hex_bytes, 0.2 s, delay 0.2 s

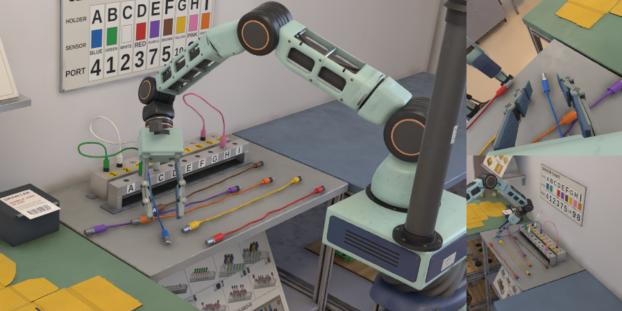R -78 791 1525, 16 72 -68, -97 0 -23, 54. Base. Camera 855, 4 39 92, 100 -9 0

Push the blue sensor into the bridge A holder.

7FB8028068008008009C3800800800
